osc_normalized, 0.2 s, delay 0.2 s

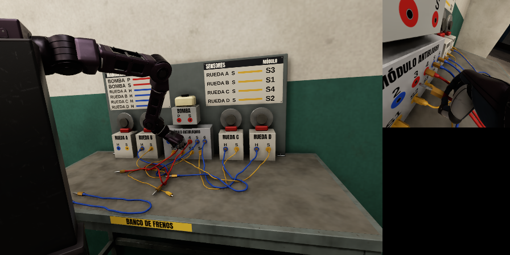R 269 -577 86, 30 -28 -91, -67 -74 0, 0, tips 14 29 90, 16 45 91, 5 38 52, -9 36 47, -18 35 43. Base. Camera -688 -199 423, 88 -41 -22, -44 -90 -7

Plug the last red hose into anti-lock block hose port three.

[0.000, 0.000, 0.000, 0.000, 0.000, 0.000, 1.00, 0.000, 0.000, 0.000, 0.000, 0.000, 0.000, 0.000, 0.000, 0.000, 0.000, 0.000, 0.000, 0.000, 0.000, 0.000, 0.000, 0.000, 0.000]
